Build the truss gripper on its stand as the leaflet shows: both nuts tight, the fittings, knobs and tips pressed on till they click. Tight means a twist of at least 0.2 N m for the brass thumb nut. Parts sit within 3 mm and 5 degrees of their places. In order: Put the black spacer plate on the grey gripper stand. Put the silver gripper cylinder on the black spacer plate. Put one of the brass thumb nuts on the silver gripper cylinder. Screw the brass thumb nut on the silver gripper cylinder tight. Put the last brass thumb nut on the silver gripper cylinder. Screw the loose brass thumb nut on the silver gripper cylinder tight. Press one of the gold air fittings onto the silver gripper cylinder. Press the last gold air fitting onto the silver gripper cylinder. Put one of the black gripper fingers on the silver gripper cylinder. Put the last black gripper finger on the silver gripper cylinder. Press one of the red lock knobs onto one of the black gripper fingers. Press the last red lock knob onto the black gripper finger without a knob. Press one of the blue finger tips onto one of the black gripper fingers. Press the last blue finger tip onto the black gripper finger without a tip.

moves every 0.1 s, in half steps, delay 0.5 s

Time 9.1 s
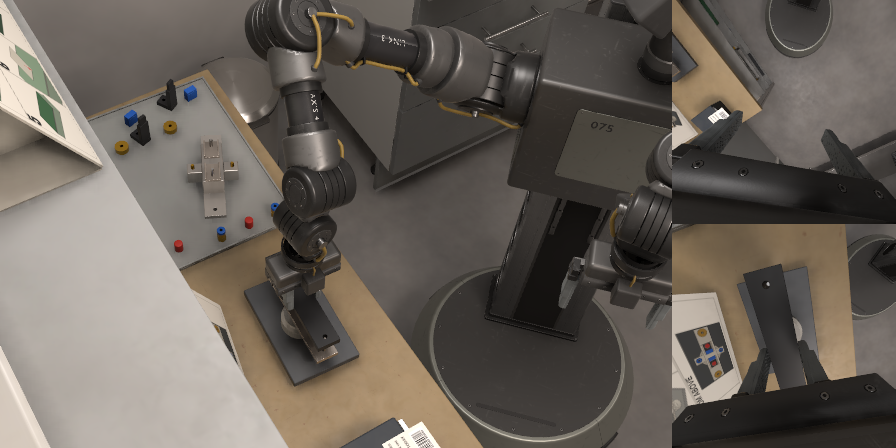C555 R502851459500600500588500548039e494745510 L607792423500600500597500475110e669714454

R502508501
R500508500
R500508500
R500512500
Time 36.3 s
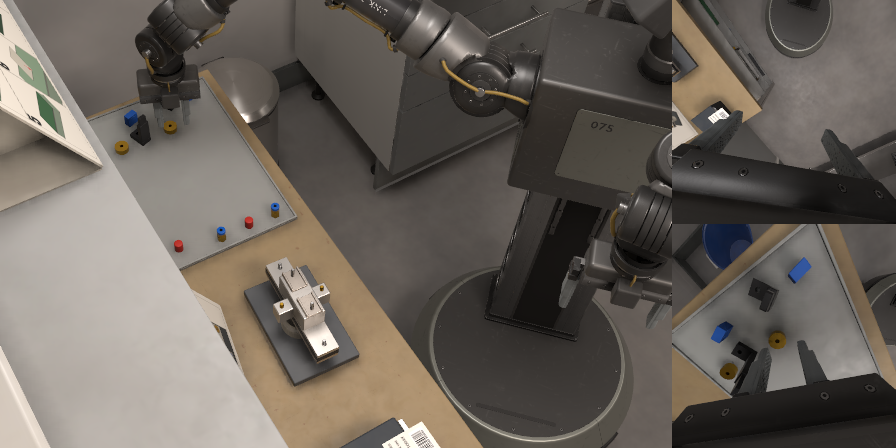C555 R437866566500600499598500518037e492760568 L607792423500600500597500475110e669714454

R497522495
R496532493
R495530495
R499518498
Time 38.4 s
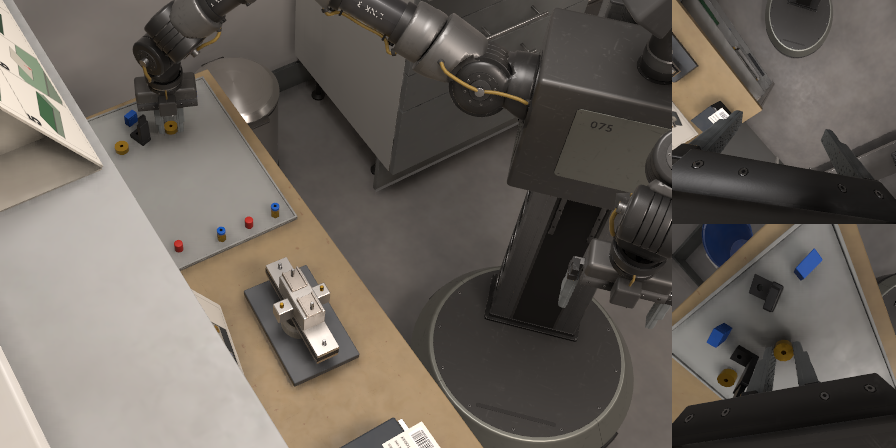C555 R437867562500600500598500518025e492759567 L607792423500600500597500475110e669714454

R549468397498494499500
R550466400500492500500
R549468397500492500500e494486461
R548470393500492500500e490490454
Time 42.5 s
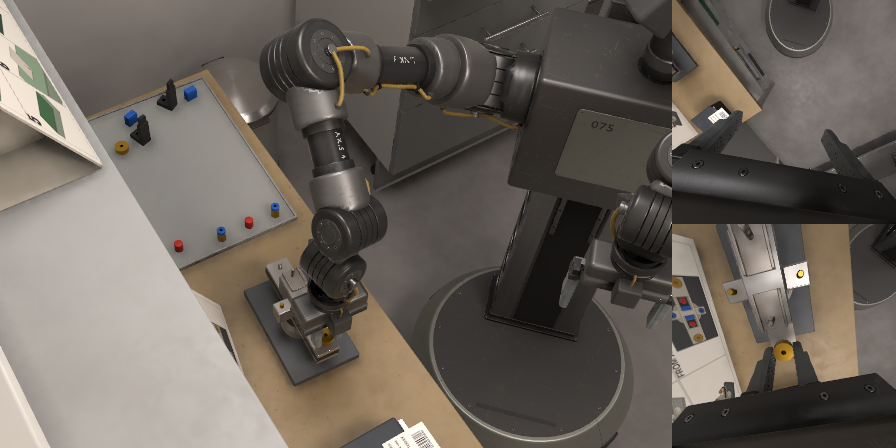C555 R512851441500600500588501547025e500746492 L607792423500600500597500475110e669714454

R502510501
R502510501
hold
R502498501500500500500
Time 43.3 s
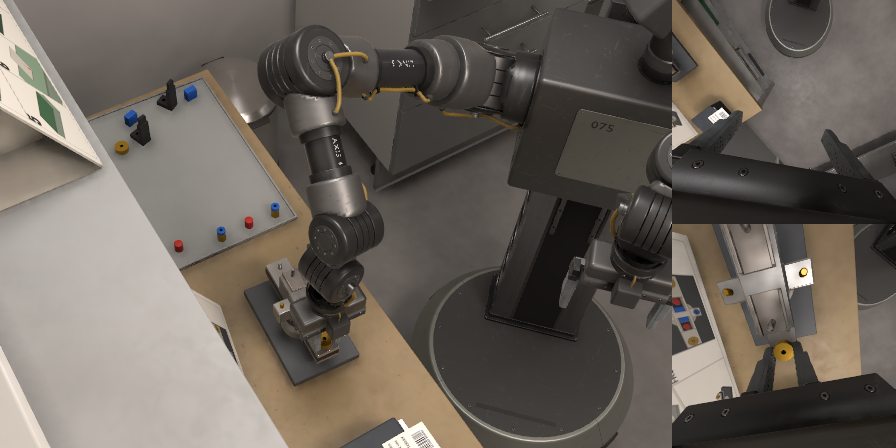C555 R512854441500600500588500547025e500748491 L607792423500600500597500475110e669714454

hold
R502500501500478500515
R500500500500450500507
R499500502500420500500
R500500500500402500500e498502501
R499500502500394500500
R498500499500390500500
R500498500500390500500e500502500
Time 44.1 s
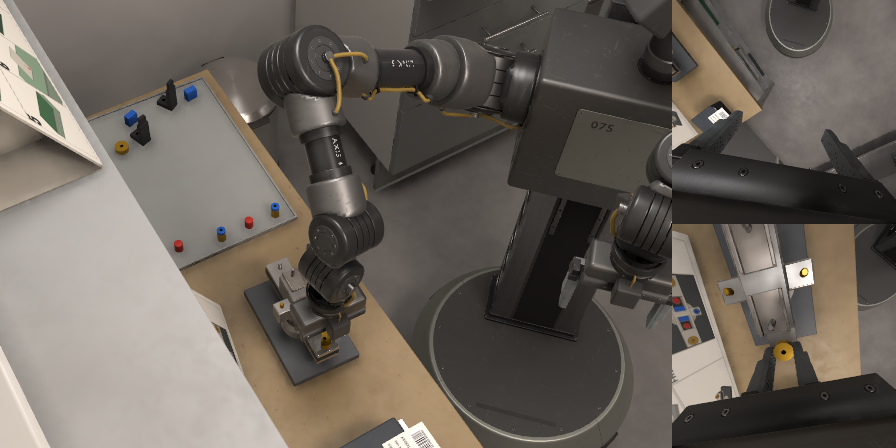C555 R512854441500600500583500555038e500748491 L607792423500600500597500475110e669714454

R502498499500388500500e493508502
R502500501500390500500
R500500500500390500500
R500500500500390500500e499502502
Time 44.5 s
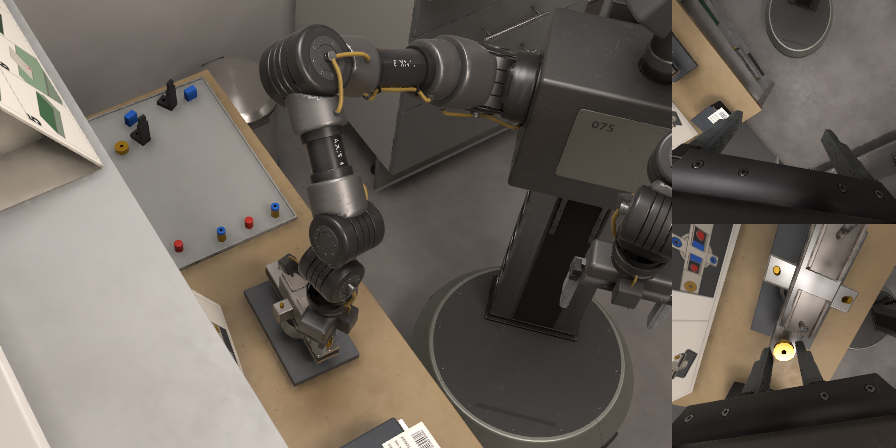C555 R512854441500600500531500595032e501747491 L607792423500600500597500475110e669714454

R500498500500388500500
R500500500500390500500e499500502
R500498500498390499500e498500501
R500500500500388500500e493506504
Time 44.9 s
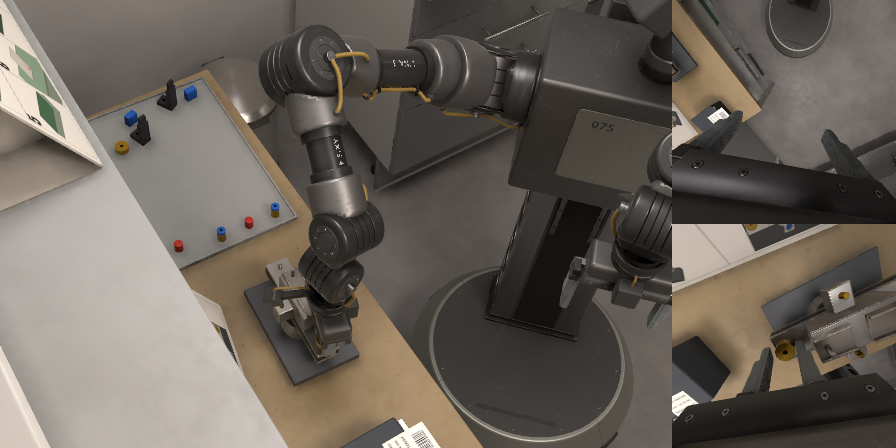C555 R512854441500600500457500590032e501747490 L607792423500600500597500475110e669714454

R500500500500388500500
R501500498500390500500e502498499
R502498499500390500500e495504503
R502500501500390500500
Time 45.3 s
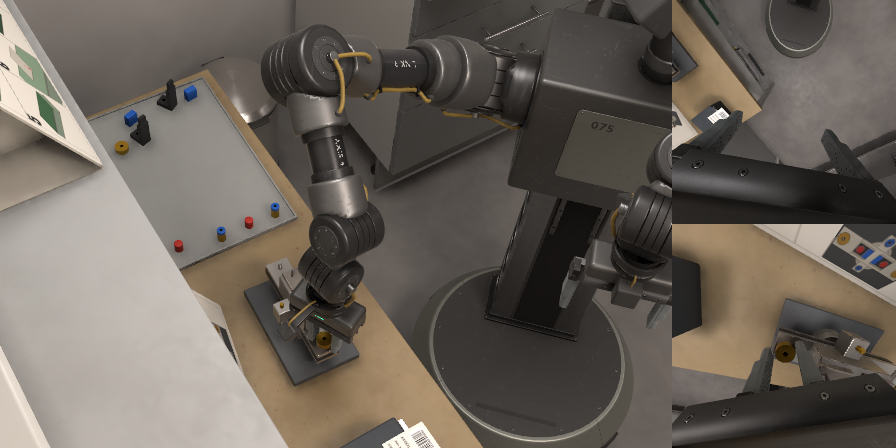C555 R512854441500600500406500535032e501747491 L607792423500600500597500475110e669714454

R499500502500388500500
R499500502500388500500e499498504
R500500500500390500500e495506505
R500500500500390500500
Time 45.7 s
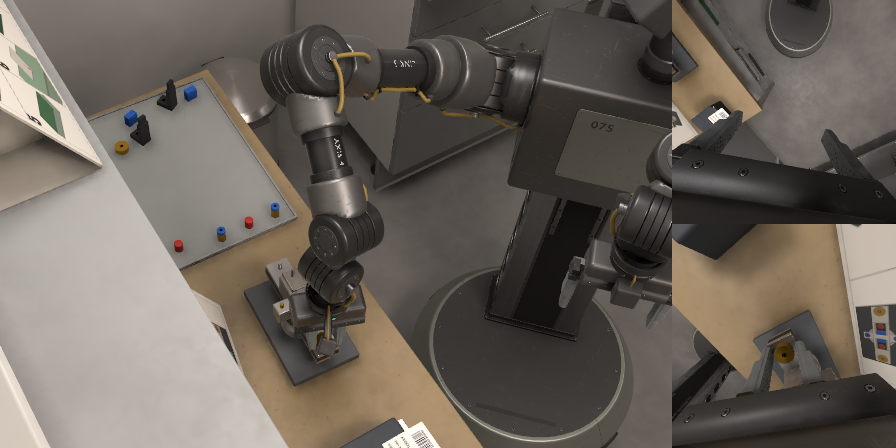C555 R512854441500600500408500461032e500748491 L607792423500600500597500475110e669714454

R500498500500392500500
R502498501500408500500
R502500501500434500480
R500500500500484500500e496504501
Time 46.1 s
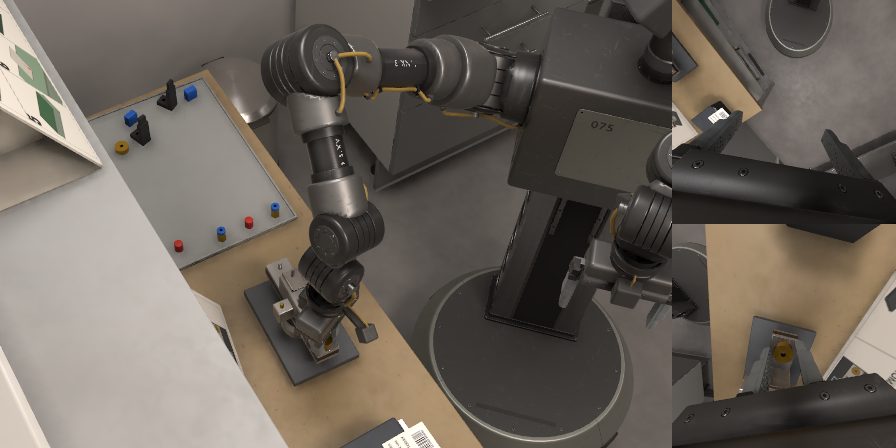C555 R512854441500600500461500408032e500748491 L607792423500600500597500475110e669714454

R500500500500534500500
R501500496498578499500
R501500498498604499500
R501500498498616499500
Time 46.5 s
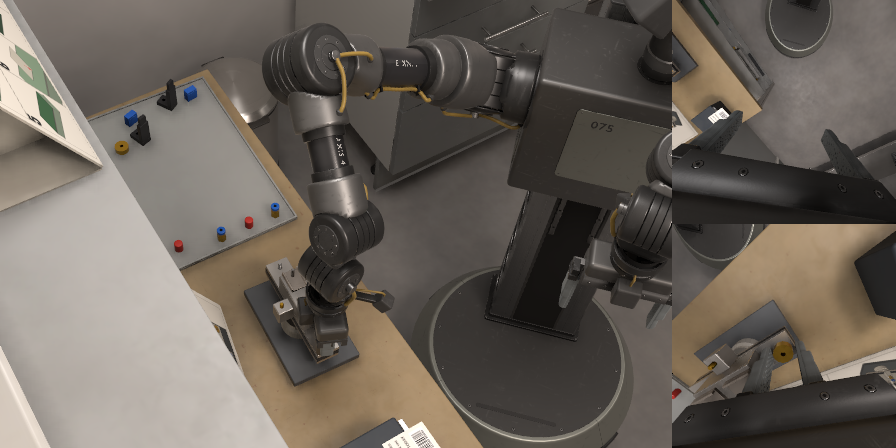C555 R512854441500600500528500404032e502745490 L607792423500600500597500475110e669714454

R501500498500616500500
R501500498500614500500e486518506
R501500498498614499500
R501500498500616500500
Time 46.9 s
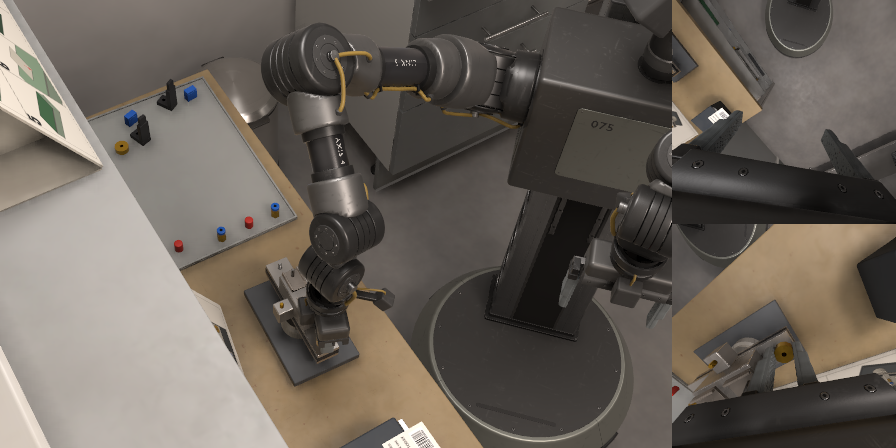C555 R512854441500600500501500400024e500747491 L607792423500600500597500475110e669714454

R501500498500616500500
R502500499500614500500
R502500499500614500500
R502500499500614500500e489518503
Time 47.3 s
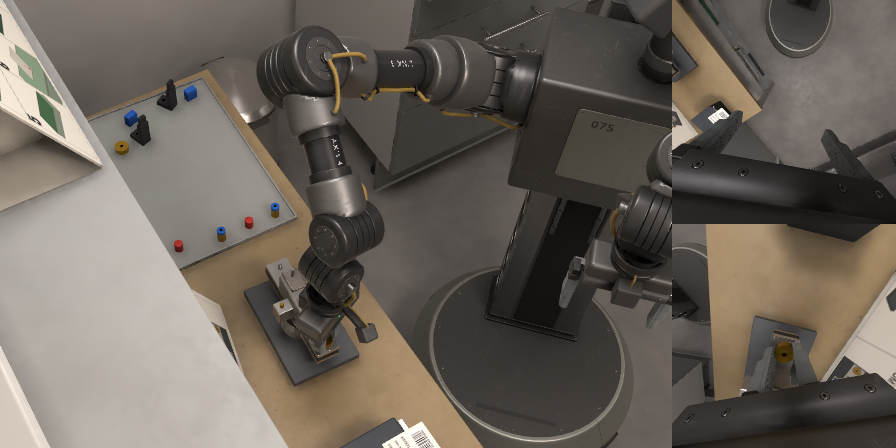C555 R512854441500600500429500430024e498751492 L607792423500600500597500475110e669714454

R502500499500616500500
R502500499500616500500
R504500499500616500500
R505500497500614500500
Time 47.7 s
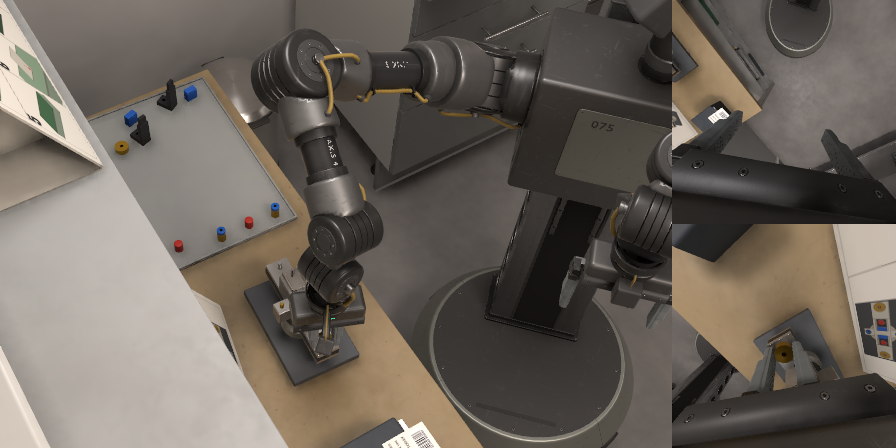C555 R511854441500600500400500501024e497752492 L607792423500600500597500475110e669714454

R505500497500614500500e494516500
R505500497500616500500
R505500497500614500500
R505500497500616500500
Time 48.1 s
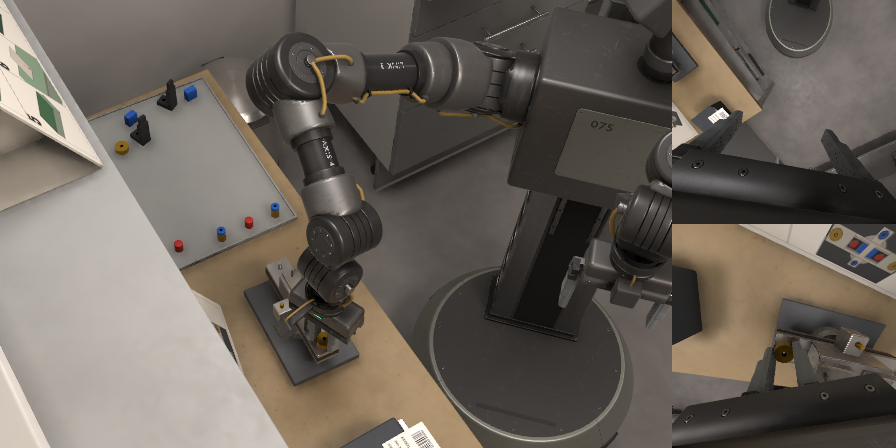C555 R511854441500600500431500573024e495755493 L607792423500600500597500475110e669714454

R505500497500616500500
R505500497498616499500e500500500
R505500495498614499500
R504500495498614499500
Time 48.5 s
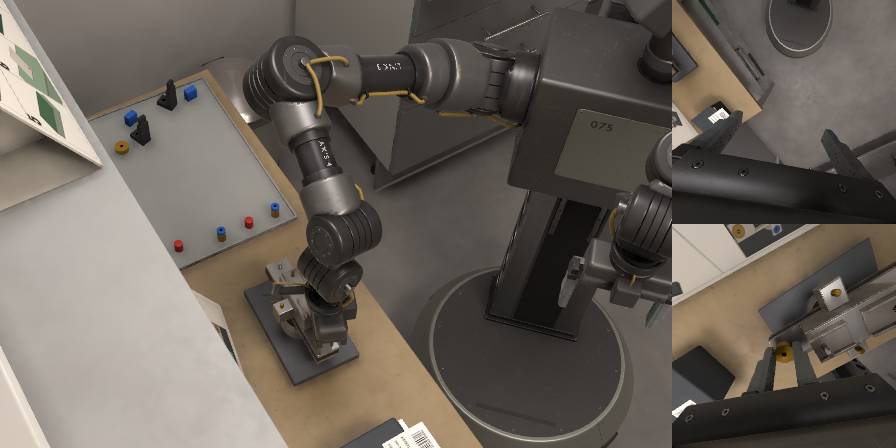C555 R511854441500600500504500600024e494758494 L607792423500600500597500475110e669714454

R504500495498614499500
R504500495498614499500e500498500
R504500495498612499500
R504500495498594499500
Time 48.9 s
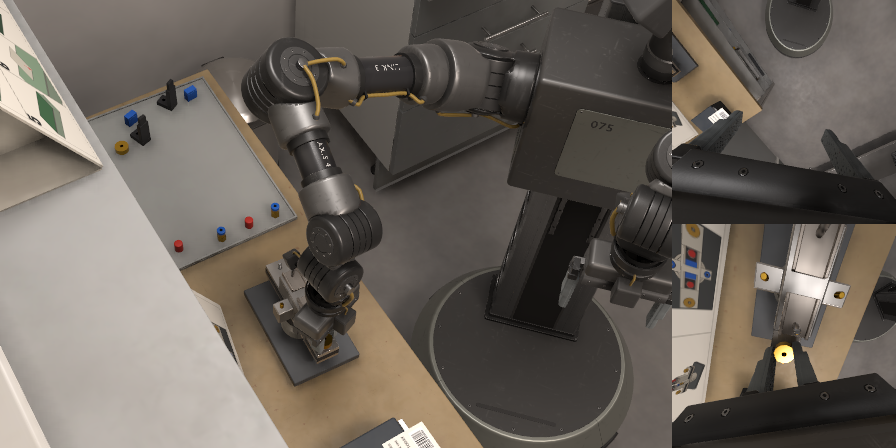C555 R511854442500600500574500567024e493758494 L607792423500600500597500475110e669714454

R502500494498572499500
R502500494498540499500
R502500494498516499500
hold
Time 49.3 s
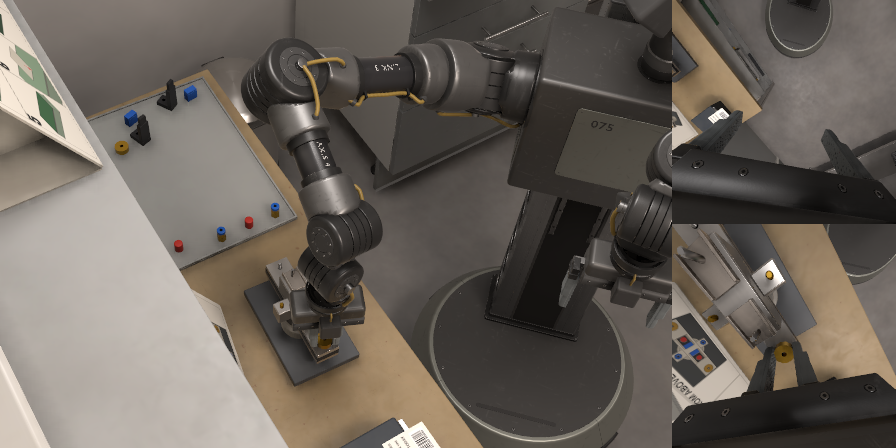C555 R511854442500600500600500495024e493758494 L607792423500600500597500475110e669714454

hold
R501500498500500500500
hold
hold
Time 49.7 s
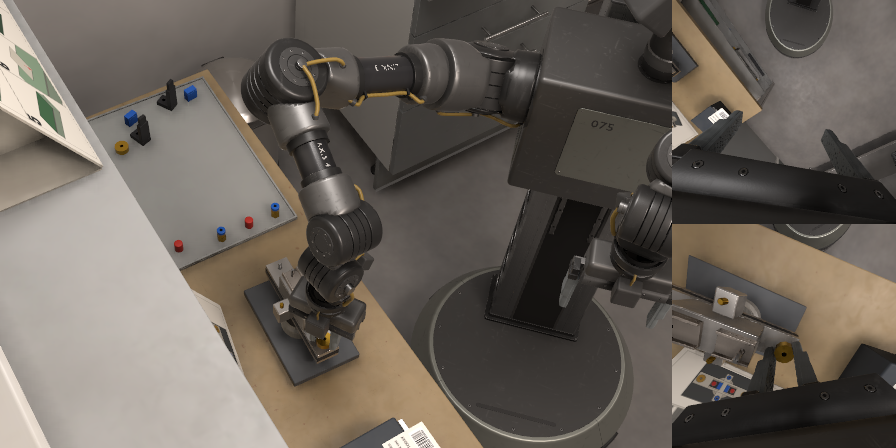C555 R512854442500600500588500453024e493759494 L607792423500600500597500475110e669714454

hold
R500500500500500500500
hold
hold
hold
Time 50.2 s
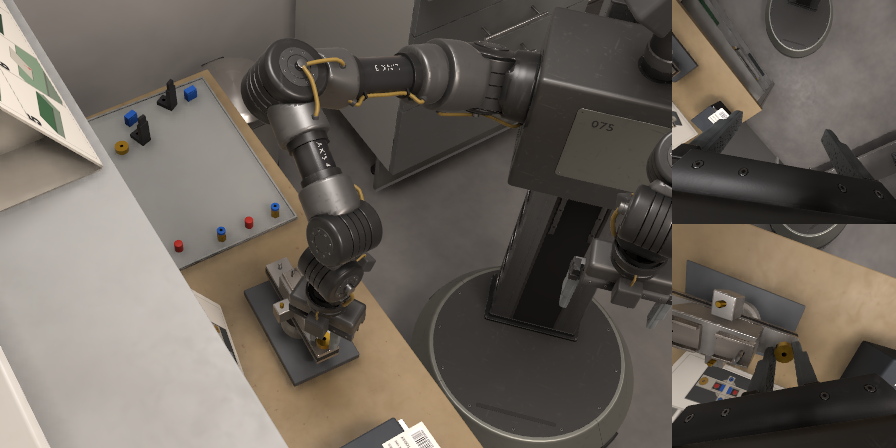C555 R512854442500600500588500452024e493759494 L607792423500600500597500475110e669714454

R501500498500494500515
R501500496498474499508
R502500494498448499500
R501500498500420500500
R502500499500400500500
R502500501500390500500e505492497
R502500501500386500500
R500500500500386500500
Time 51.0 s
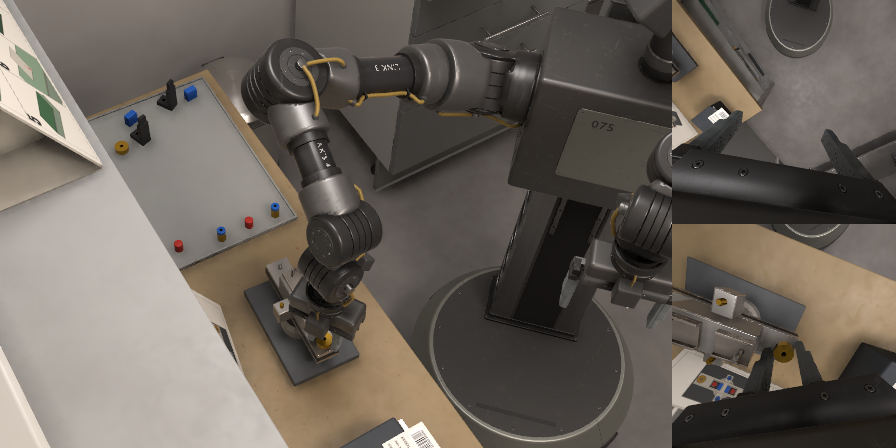C555 R512854441500600500593500462034e493759494 L607792423500600500597500475110e669714454

R498500499500386500500
R500500500500386500500
R500500500499386502500e504490499
R500498500498386501500
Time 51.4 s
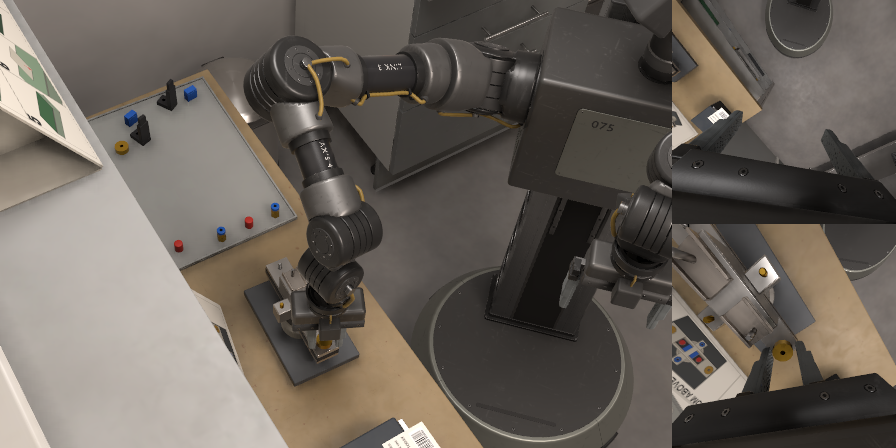C555 R512854441500600500596500529032e494756493 L607792423500600500597500475110e669714454

R500498500500386500500
R500498500500386500500
R500500500500386500500
R500500500500384500500
